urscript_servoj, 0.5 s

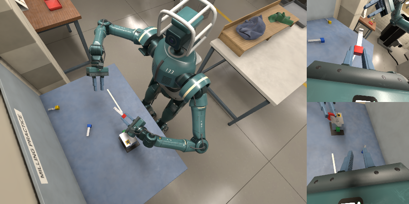R joints 80 61 -65 120 -89 57 -34, 473 -128 281, 44 62 -65, 87 -12 47, 28. L joints 34 50 -36 112 -63 51 -39, 436 79 211, 12 -96 -24, -94 -19 27, 23. Torso joints 455. Base. Camera 568 388 1092, -33 -30 -90, -79 61 9
servoj([1.3904, 1.0677, -1.1301, 2.0940, -1.5556, 0.9934, -0.6019]) # right
rq_move(190) # right
servoj([0.5967, 0.8690, -0.6250, 1.9520, -1.0987, 0.8866, -0.6770]) # left
rq_move(202) # left
set_torso([0.455])
set_base([0.000, 0.000, 0.0000])

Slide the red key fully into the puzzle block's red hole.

servoj([1.3906, 1.0673, -1.1305, 2.0942, -1.5571, 0.9939, -0.6004]) # right
servoj([-0.0230, 1.0039, -0.3196, 2.1132, -0.6873, 0.6580, -0.7447]) # left
rq_move(255) # left
